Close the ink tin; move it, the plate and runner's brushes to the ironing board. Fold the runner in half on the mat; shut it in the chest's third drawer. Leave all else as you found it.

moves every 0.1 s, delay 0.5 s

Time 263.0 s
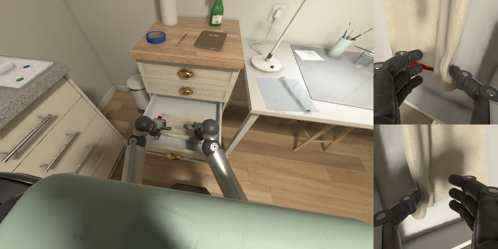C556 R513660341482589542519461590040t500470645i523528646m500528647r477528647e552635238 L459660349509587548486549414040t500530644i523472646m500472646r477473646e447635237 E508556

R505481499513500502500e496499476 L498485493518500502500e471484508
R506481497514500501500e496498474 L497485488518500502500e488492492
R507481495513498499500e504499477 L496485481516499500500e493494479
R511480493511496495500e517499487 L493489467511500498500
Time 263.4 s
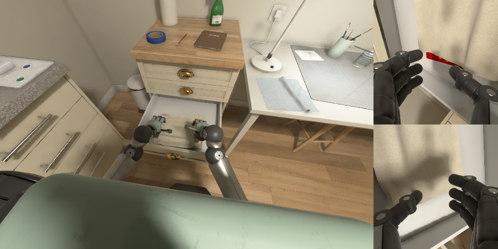C556 R513651342478578559521445581040t500470645i523528646m500528647r477528647e555635231 L460651349507572569484569430040t500530644i523472646m500472646r477473646e412630234 E508556

R515480492509495492500 L492493454507501496500
R516481491508495490500 L492497447506501495500
R517483490508495490500 L491499447505500495500
R518483489508495490500 L491500446505501495500
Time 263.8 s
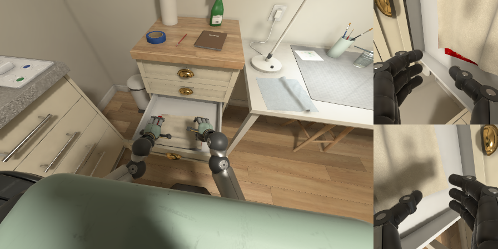C556 R515643342477565573521431569040t500470645i523528646m500528647r477528647e555635221 L459644346506552585482585450040t500530644i523472646m500472646r477473646e395621238 E508556

R518484489508495490500 L492502448505501495500e476465480
R517485490507496490500 L492509454504501495500e482471488
R514488492506497492500 L493517463503501496500e491481490
R508493495503498496500 L497526479502500498500e501497493
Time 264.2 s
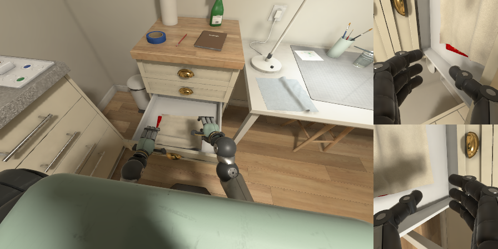C556 R521634339478557579507420560040t500470645i523528646m500528647r477528647e564635217 L455642326510542590487590459040t500530644i523472646m500472646r477473646e387612223 E508556

L500533494
L501536502
L500536503
L500535503
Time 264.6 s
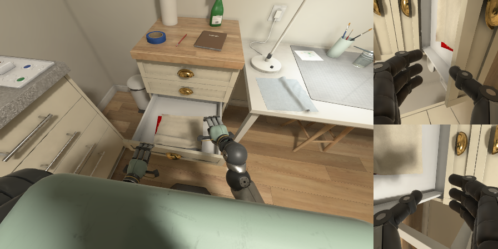C556 R528628335480551584491414550040t500470645i523528646m500528647r477528647e574633213 L452644305514536592493593465040t500530644i523472646m500472646r477473646e377597213 E508556

L501536503e515515497
L501535503
L500533503
L500527502
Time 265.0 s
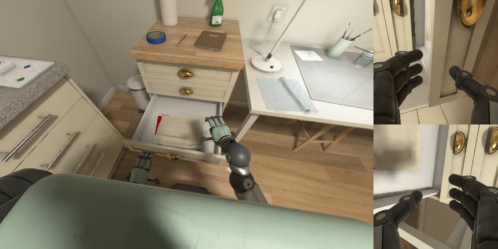C556 R530627334480550584489413549040t500470645i523528646m500528647r477528647e577632212 L451658303514534593494594467040t500530644i523472646m500472646r477473646e380599211 E508556

L501519501
L500509501
L500502500
hold
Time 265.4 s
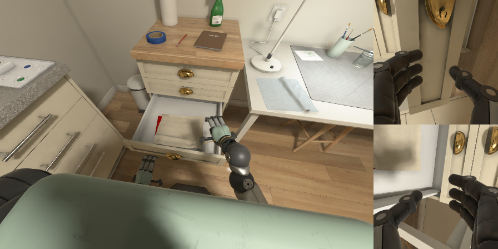C556 R530627334480550584489414549040t500470645i523528646m500528647r477528647e577632212 L451674304514534593494594467040t500530644i523472646m500472646r477473646e386606210 E508556

hold
hold
hold
R501500500
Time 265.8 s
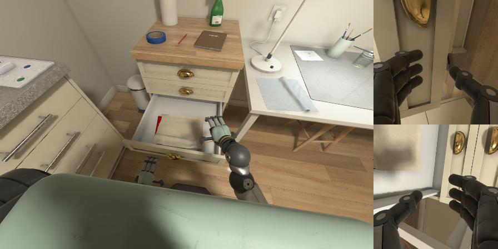C556 R530627334480550584489413549040t500470645i523528646m500528647r477528647e577632212 L452681305514534593494594467040t500530644i523472646m500472646r477473646e390610211 E508556

hold
R501500500
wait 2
L500500501
L501500504
L502499508
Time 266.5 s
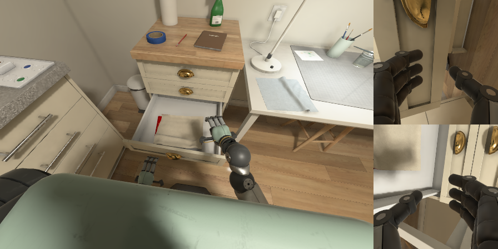C556 R530627334480550584489413549040t500470645i523528646m500528647r477528647e577632212 L452680305514534593494594466040t500530644i523472646m500472646r477473646e390610211 E508556

L502499514
L503499518
L504500521
L504500524
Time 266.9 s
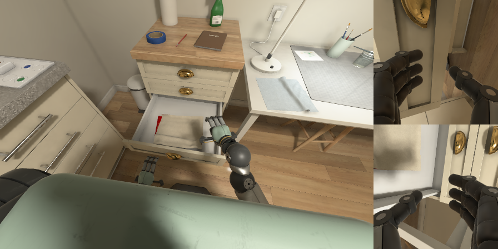C556 R530627334480550584489413549040t500470645i523528646m500528647r477528647e578632212 L452681305514534593494594466040t500530644i523472646m500472646r477473646e390610211 E508556

L505499531
R500500500 L507499543
L507500548i500498501m500498501r500498501
L507500547i500497501
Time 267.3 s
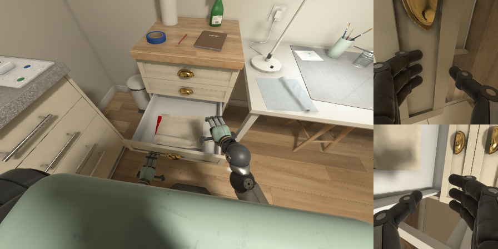C556 R530627334480550584489413549040t500470645i523528646m500528647r477528647e578632212 L453680312514534593494594467040t500530644i523472646m500472646r477473646e390612213 E508556

L507499545i500497501m500498501r500498501e509513529
L507498546m500498501
L507499546i500497501
L507499545
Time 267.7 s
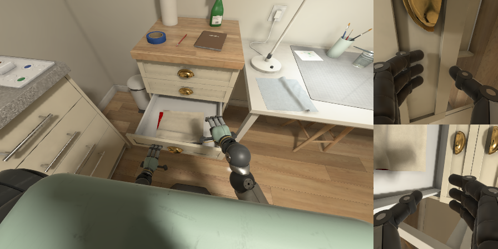C556 R530627334480550584489413549040t500470645i523528646m500528647r477528647e578632212 L455680326514534593494594467038t500530644i523474646m500474646r477474646e393616220 E508556

L507499545m500497501r500498501
L506498545i500497501
L506498545
L506498545r500498500
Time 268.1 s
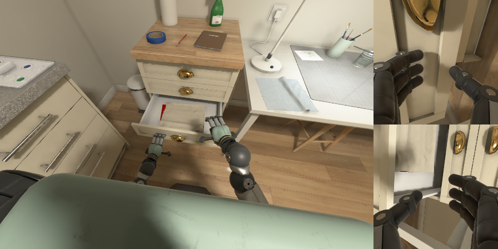C556 R530627334480550584489414549040t500470645i523528646m500528647r477528647e577632212 L458681345515534593494594467038t500530644i523473646m500473646r477473646e397622231 E508556

L507498546e517504535
L507498545e517502535
L507499545r500498500e519501535
L506499545i500497501
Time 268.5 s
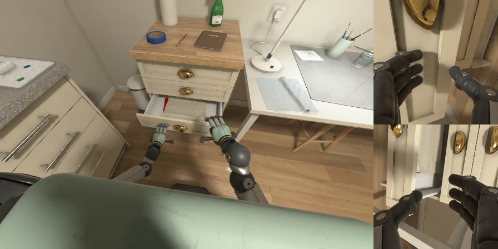C556 R530627334480550584489414549040t500470645i523528646m500528647r477528647e577632212 L461681364515534593494594467039t500530644i523472647m500472647r477473647e403626243 E508556

L506498545499499499500
L506498545
L506499539r500501500
L505499531
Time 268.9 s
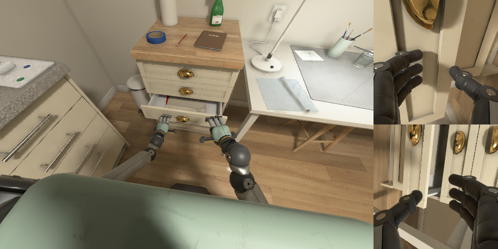C556 R530627334481550584489414549040t500470645i523528646m500528647r477528647e577632212 L464681383515534593494594467039t500530644i523472647m500472647r477472647e411628257 E508556

L504499521m500498500
L502498513
L501499509
L501499509m500499500
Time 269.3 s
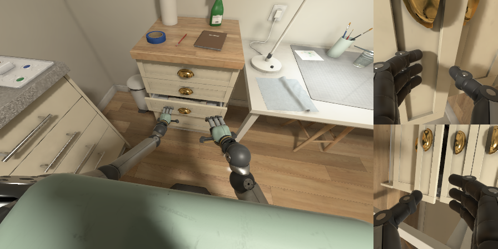C556 R530627334480550584489414549040t500470645i523528646m500528647r477528647e577632212 L467680402514534593494594467040t500530644i523472647m500472647r477471647e420628272 E508556

L502499509
L502499509m500501500
L501499506i500501500
L501499504i500502499
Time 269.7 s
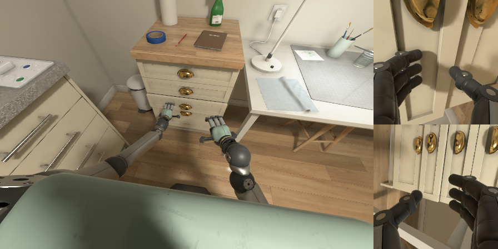C556 R530627334480550584489414549040t500470645i523528646m500528647r477528647e577632212 L468680410514534593494594466040t500530644i523472647m500471647r477472647e426626280 E508556

Lm500501500
hold
hold
hold
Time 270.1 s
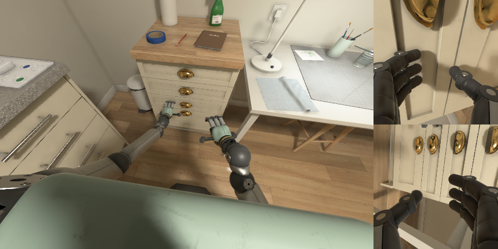C556 R530627334480550584489414549040t500470645i523528646m500528647r477528647e577632211 L469680414514534593495594466041t500530644i523471647m500471647r477472647e429624284 E508556

hold
L499498493t500504500i500494500m500495500r500496500
L497495483t500508500i500489500m500490500r500491500
L495493471t500510500i500489500m500489500r500489500
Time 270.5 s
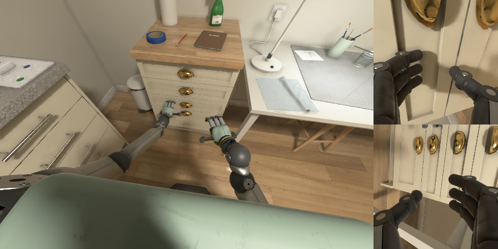C556 R530627334480550584489413549040t500470645i523528646m500528647r477528647e577632212 L469680415514534593495594467039t500530644i523473646m500473646r477472646e430624285 E508556

L494491463t500512500i500489500m500489500r500489500e472507470
L493491460t500512500i500490500m500489500r500489500e471504469
L493490459t500511500i500491500m500491500r500491500
L494490461501500500500r500494500
L494491463
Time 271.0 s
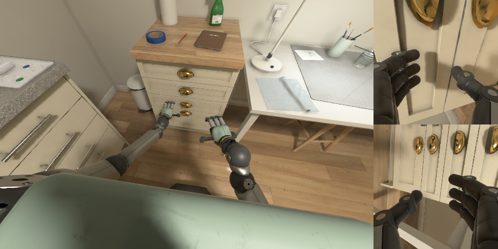C556 R530627334480550584489414549040t500470645i523528646m500528647r477528647e577632211 L468679410514534593495594466050t500534644i523466646m500466647r477467647e427625281 E508556

L495493470
L496494478
L498497488
hold
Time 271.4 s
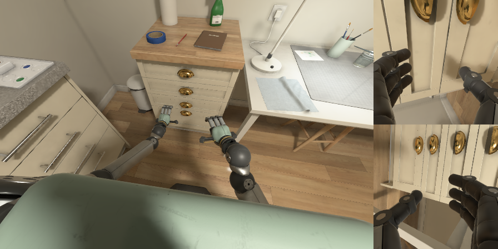C556 R530627334480550584489413549040t500470645i523528646m500528647r477528647e577632211 L465675393514535593495594466074t500547645i523454646m500454647r477455647e415628267 E508556

hold
hold
hold
hold
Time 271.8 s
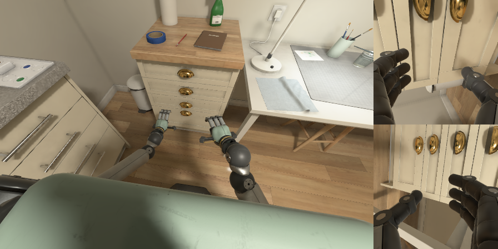C556 R530627334480550584489413549040t500470645i523528646m500528647r477528647e578632212 L463673381514534593495594466078t500549645i523453646m500453647r477453647e408627257 E508556

L500498499
hold
L500499500
L500499500
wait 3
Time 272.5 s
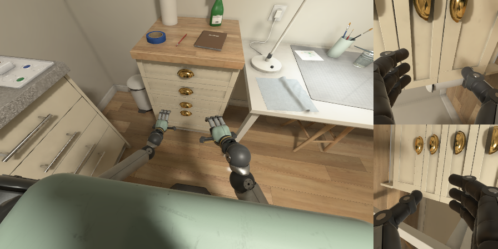C556 R530627334480550584489414549040t500470645i523528646m500528647r477528647e577632212 L463673381514534593495594466078t500549645i523453646m500453647r477453647e408627256 E508556

hold
hold
hold
hold
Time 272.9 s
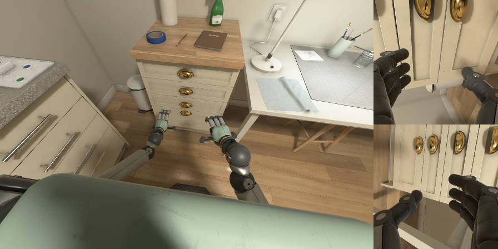C556 R530627334480550584489414549040t500470645i523528646m500528647r477528647e577632212 L463673381514534593495594466078t500549645i523453646m500453647r477453647e408627256 E508556

hold
hold
